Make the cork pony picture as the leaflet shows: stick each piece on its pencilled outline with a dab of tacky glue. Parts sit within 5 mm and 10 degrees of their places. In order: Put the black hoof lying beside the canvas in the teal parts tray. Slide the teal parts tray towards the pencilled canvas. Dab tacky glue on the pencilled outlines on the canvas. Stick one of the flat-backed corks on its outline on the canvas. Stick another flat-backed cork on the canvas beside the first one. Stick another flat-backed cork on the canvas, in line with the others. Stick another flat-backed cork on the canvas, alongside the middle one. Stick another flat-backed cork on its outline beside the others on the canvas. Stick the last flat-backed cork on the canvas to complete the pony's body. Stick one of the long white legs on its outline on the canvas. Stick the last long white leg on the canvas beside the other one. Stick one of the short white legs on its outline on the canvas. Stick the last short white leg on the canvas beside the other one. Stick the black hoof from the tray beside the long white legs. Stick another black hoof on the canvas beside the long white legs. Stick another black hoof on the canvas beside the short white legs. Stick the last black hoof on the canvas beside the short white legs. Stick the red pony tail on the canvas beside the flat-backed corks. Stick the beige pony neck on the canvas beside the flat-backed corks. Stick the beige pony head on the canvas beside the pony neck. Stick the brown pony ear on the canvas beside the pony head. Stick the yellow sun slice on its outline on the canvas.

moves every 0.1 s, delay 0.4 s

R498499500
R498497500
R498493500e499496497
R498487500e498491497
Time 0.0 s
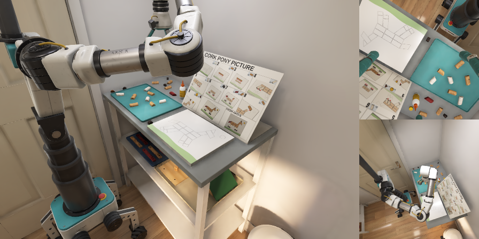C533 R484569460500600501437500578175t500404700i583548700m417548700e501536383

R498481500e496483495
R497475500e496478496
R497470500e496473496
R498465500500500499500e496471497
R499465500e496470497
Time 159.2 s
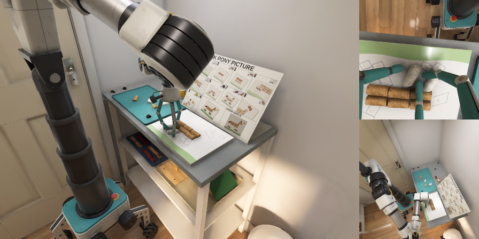C533 R491627424501600500478500597031t500457699i511507699m491506699e498525339

R499496499i498497500m501500500
R500489499i499497500
R501484494i500498500
R504484484t500499500i501501500
R508489473500499500500i501502500
R509494467
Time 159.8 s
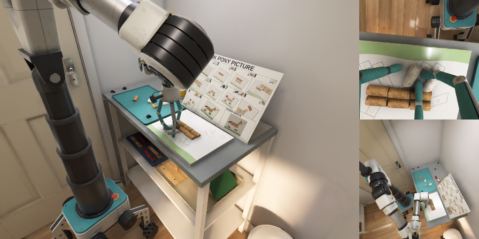C533 R491626424501600500478500597031t500454699i508503700m490505699e498525339

R508502470i501501500
R504510481
R501514493
R498511504
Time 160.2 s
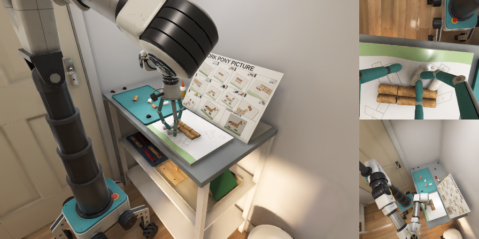C533 R494623417501600500477500597032t500454699i509505700m490505699e498516334

R497506509
R496502510
R496500510
R496499510
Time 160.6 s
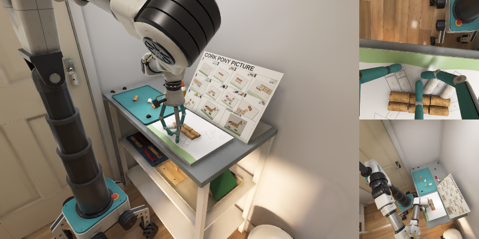C533 R495626413501600500477500597032t500454699i510505700m490505699e497514332

R497498510
R498498508
R498498507
R498499505i499502500m500501501
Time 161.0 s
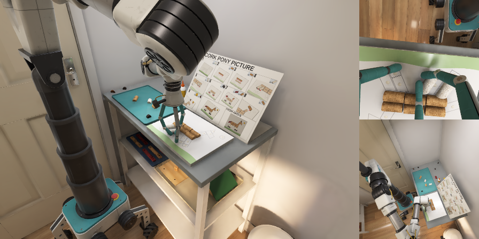C533 R494627416501600500477500597032t500454699i510505700m490505699e497517334

hold
hold
R498498499i500501500m500501500
R499495497i501501500m500501499
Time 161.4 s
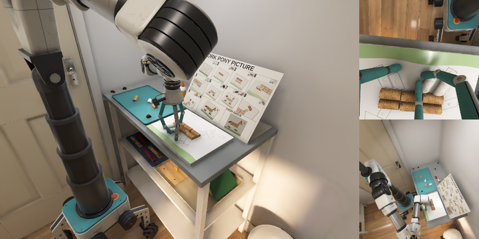C533 R494627418501600500477500597032t500454699i510504700m491505699e497519335

R499491493i501500500
R498486489
R495485485
R491487483
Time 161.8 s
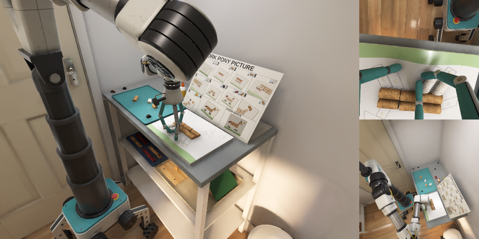C533 R494627419501600500477500597032t500454699i509506699m491506700e498520336

R490491485
hold
R495497496
hold
